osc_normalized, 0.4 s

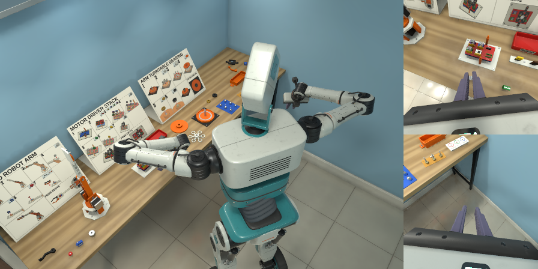R 477 -463 119, 46 -19 -87, -38 -92 0, 25. L 388 343 56, 28 44 -86, 84 -54 0, 11. Base. Camera -695 461 1403, 66 -21 -72, -35 -94 -4

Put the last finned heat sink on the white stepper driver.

[0.000, 0.000, 0.000, 0.000, 0.000, 0.000, 0.60, 0.113, 0.080, 0.301, -0.002, -0.002, -0.177, 1.00, 0.000, 0.000, 0.000]
